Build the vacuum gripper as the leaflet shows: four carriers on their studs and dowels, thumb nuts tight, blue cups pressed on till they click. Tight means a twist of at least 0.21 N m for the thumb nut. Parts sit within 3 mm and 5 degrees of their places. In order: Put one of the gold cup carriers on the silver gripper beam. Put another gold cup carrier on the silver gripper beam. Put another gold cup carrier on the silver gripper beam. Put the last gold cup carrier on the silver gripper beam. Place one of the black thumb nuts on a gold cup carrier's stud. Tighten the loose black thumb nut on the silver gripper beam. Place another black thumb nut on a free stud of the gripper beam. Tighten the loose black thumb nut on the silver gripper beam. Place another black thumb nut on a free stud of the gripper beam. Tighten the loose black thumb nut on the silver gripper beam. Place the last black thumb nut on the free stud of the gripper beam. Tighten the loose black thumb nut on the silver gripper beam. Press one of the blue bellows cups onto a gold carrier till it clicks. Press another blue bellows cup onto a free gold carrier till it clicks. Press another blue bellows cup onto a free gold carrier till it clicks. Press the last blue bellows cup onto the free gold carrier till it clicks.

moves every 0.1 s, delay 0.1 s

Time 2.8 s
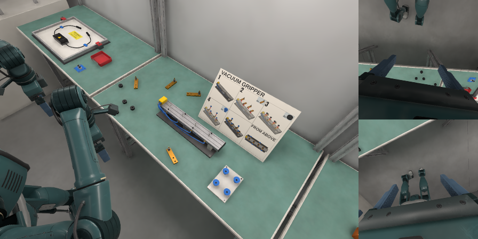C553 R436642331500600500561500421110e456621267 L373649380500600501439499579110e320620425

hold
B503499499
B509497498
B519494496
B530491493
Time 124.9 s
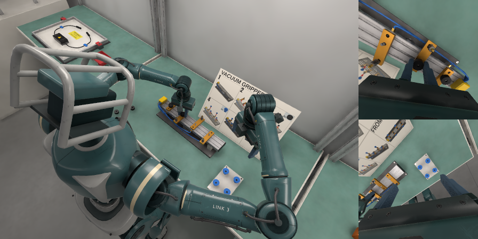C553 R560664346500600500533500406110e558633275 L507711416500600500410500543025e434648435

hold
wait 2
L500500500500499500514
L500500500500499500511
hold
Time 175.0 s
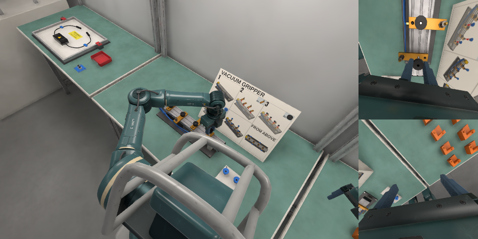C553 R625664282500600500532500405110e623634211 L538704384500600500582500558025e463645382

hold
hold
hold
hold
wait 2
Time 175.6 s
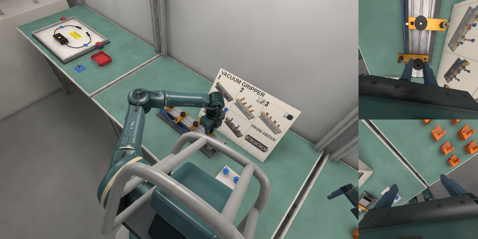C553 R626664282500600500532500405110e623634211 L539704384500600500582500558025e463645382

L500502500
L500504500
L500506500
L501505500
L501505500
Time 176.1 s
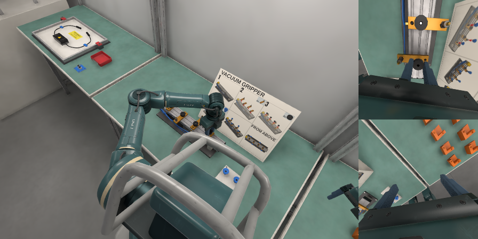C553 R626664282500600500532500405110e623634211 L539706384500600500582500558025e463646382

L500505500
L500506500
L500505500
L500506500
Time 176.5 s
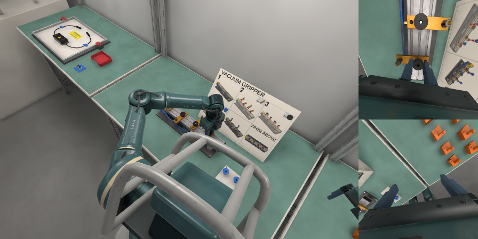C553 R626664282500600500532500405110e623634211 L539708384500600500582500558025e464647382

L500505500
L500503500
L499501500
hold
hold
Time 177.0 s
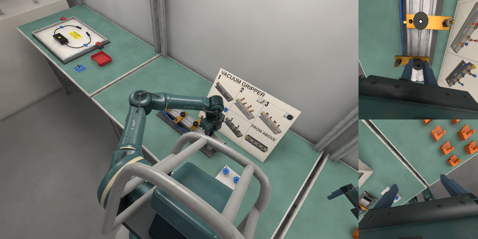C553 R626664282500600500532500405110e623634211 L539709384500600500582500558025e464648382

L499501500500524500500e500498501
L500501501500548500500
L500501501500560500500
L500501501501561500500
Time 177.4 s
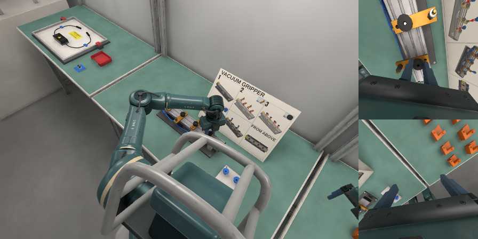C553 R625664282500600500532500405110e623634211 L539709384500600500598500519025e464647382

L500501500501561500500e500499501
L501501500500561499500
L501501500500562499500
L501501500500561499500
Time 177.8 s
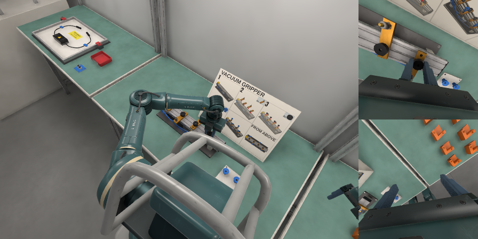C553 R625664282500600500532500405110e623634211 L539709384500600500577500436025e464647382

L501501500500561499500e500499501
L501501499500561499500
L501501499500561499500
L501501499500561499500
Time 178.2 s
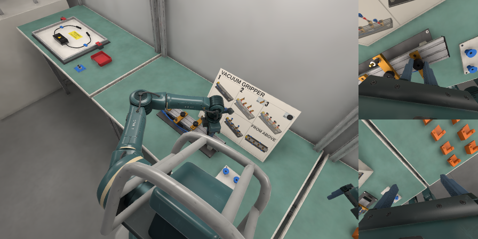C553 R625664282500600500532500405110e623634211 L539710384499600500501500400025e464647382

L501501499500561499500
L501501498500561499500e499499501
L500501498500561499500
L500501498500561499500
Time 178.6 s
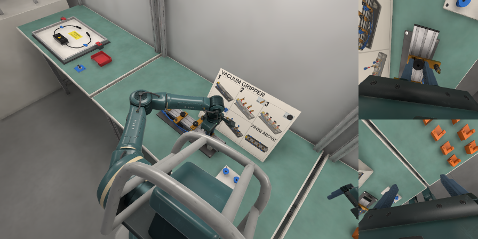C553 R626664282500600500532500405110e623634211 L539710384499600500424500435025e464647382

L500501498500562499500
L500501498500561499500
L499501498500561500500e499499501
L499501498500561500500
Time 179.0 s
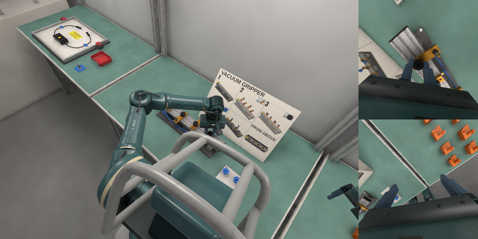C553 R626664282500600500532500405110e623634211 L539710384500600501401500517025e464648382

L499501498499561500500
L499501499500559500500
L499501499500549500500
L499501499499535500515e499499501
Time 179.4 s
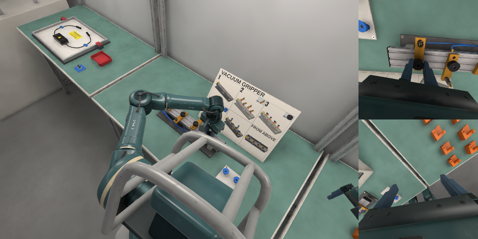C553 R626664282500600500532500405110e623634211 L539710384500600501448500585025e464648382

L499501499500519500509
hold
hold
L500500500500496500500
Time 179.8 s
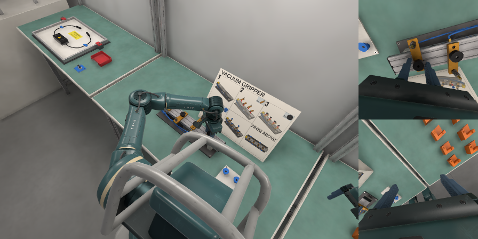C553 R626664282500600500532500405110e623634211 L539710384500600500469500595034e464647382

L500500500499475500500
L500500500499452500500
L500500500500441501500
L500500500500438501500e501498501
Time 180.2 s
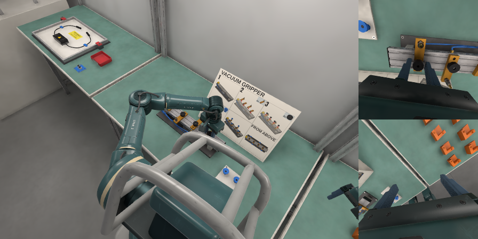C553 R626664282500600500532500405110e623634211 L539710384500600500431500573034e464648382

L501499500500438500500
L501499501500438500500
L500500500500438500500
L500501500500437500500
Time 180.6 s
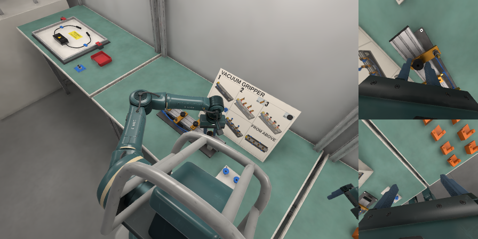C553 R626664282500600500532500405110e623634211 L539710384499600500400499493034e464647382

L500500500500438500500e499499501
L500500500500438500500
L501499500500438500500
L500500500500438500500
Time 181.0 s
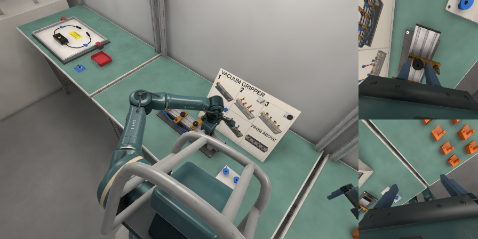C553 R626664282500600500532500405110e623634211 L539710384499600500453500412034e464648382

L500500500500438500500e499499501
L500500500500438500500
L500500500500438500500
L500500500500438500500
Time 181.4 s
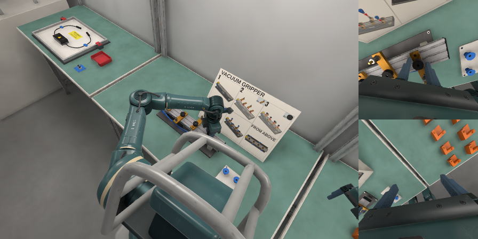C553 R626664282500600500532500405110e623634211 L539710384500600500529500404034e464647382

L500500500500438500500e499499501
L500500500500437500500
L500500500500438500500
L500500500499439500500
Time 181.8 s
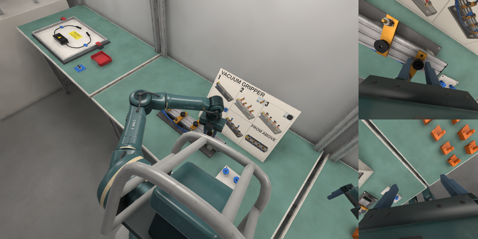C553 R626664282500600500532500405110e623634211 L539710384500600500593500462034e464647382

L500500500499439500500e500499501
L500500500500438500500
L500500500500437500500
L500500500500440500500
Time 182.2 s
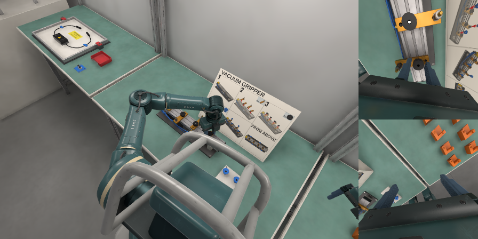C553 R626664282500600500532500405110e623634211 L539710384500600500588500547034e464647382

L500500500499451501500
L500500500499465501466
L500500500500481500500
hold
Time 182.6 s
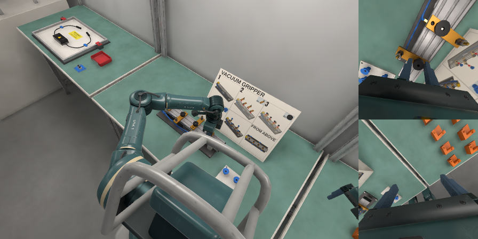C553 R626664282500600500532500405110e623634211 L539710384500600500543500590027e464648382

L500500499500499500500
Le500497501
hold
hold
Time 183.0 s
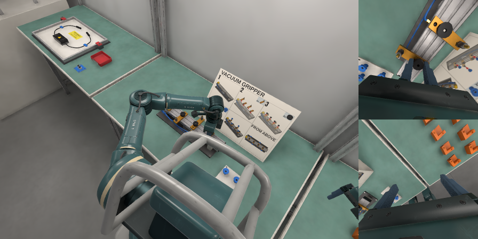C553 R626664282500600500532500405110e623634211 L539710384500600500540500591026e464648382

hold
L499500499500525500500
L499500499500550500500
L499500499500561500500
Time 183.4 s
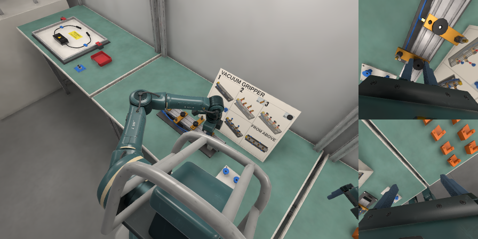C553 R626664282500600500532500405110e623634211 L539710384500600500560500580026e464647382

L500500500500562500500
L500500500500564500500e500498501
L500500500500564499500
L500500500500563499500
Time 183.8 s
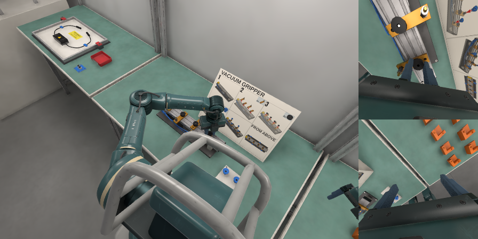C553 R626664282500600500532500405110e623634211 L539710384499600500600501504026e464648382

L500500500500562499500
L500500500500562499500
L500500500500562499500e499498501
L500500500500563499500
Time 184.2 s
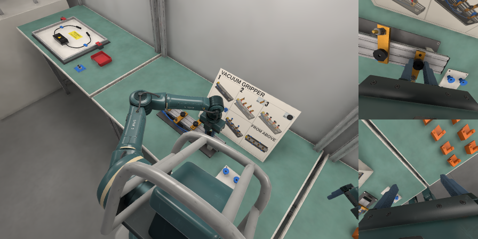C553 R626664282500600500532500405110e623634211 L539710384500600500566500425026e464648382

L500500500500563500500
L500500499500563500500
L500500499500562500500
L500500499500562499500
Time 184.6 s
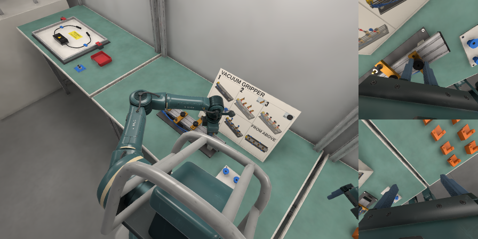C553 R626664282500600500532500405110e623634211 L539710384500600500482500402026e464648382

L500500499500562499500e499498501
L500500499500562500500
L500500499500562500500
L500500499500562500500
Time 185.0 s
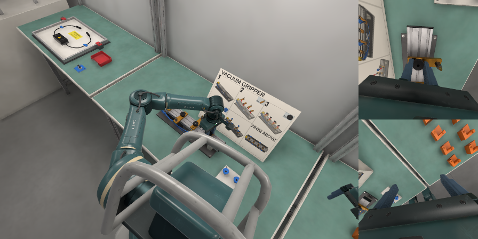C553 R626664282500600500532500405110e623634211 L539710384500600500413500451025e464647382

L500500499500563500500
L500500499500563499500e499499501
L500500499500563499500
L500500499500562500500
